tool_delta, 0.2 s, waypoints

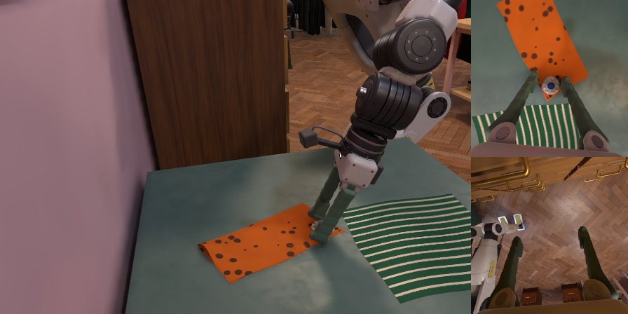R 204 452 1859, 2 100 1, -13 0 99, 124. L 119 436 572, -39 92 5, 13 0 99, 52. Camera 1337, -4 45 89, 100 8 0

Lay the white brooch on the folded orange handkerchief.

R500500500 L500501499500500500501
